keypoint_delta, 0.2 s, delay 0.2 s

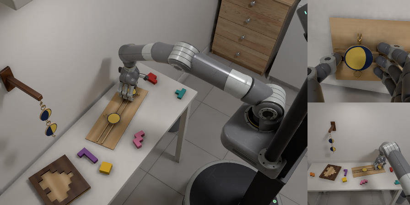R -94 1399 1208, 0 100 0, -41 0 -91, 72, tips 0 -49 176, 30 46 178, 0 46 178, -30 46 178. Base. Camera 1434, 2 78 63, 100 -2 0

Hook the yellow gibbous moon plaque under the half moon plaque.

R500504500498500496502500504t500501500i500500500m500500500r500500500 B500500500
